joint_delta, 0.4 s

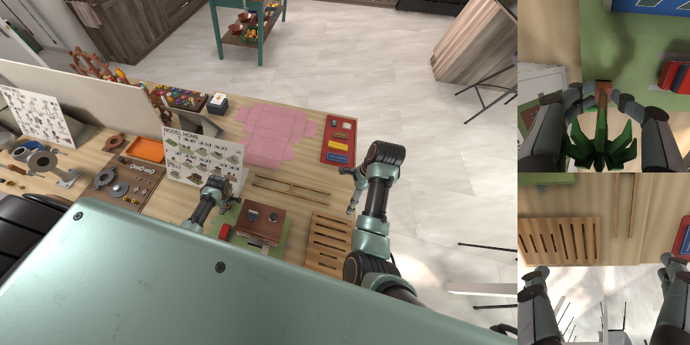R joints 18 -2 92 -2 -110 -2, 506 -223 243, -1 0 -100, 100 4 0, 126, tips 0 -86 139, 12 84 140, -12 85 140. L joints -5 3 82 3 -75 1, 375 262 32, 2 1 -100, -100 -2 -2, 18, tips 0 17 144, 12 -18 146, -12 -18 146. Torso joints 941. Base. Camera 118 20 888, 49 15 -86, 30 -96 0

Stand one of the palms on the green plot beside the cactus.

Rt500499500i500500500m500499500 L509495473490517501485t500483493i500514494m500514495 B500500500
